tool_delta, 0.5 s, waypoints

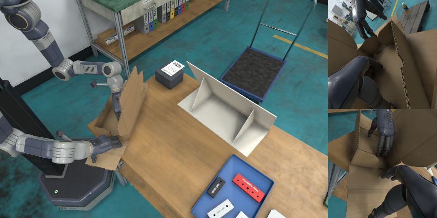R -256 826 414, 4 100 4, 67 -5 74, 96, tips 15 -12 123, 21 95 126, 4 106 125, -13 106 121, -28 104 102. L -202 843 612, 18 98 0, -12 3 99, 96, tips 16 11 122, 21 -100 126, 4 -106 125, -13 -107 122, -28 -101 104. Base. Camera 1708, 0 79 61, 100 0 0

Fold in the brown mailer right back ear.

R530525501500500507500t500500500i500505499m499500500r500501501l500499500 L502501508499500500489t501497501i501509502m500500500r500500500l499497499 B500500500
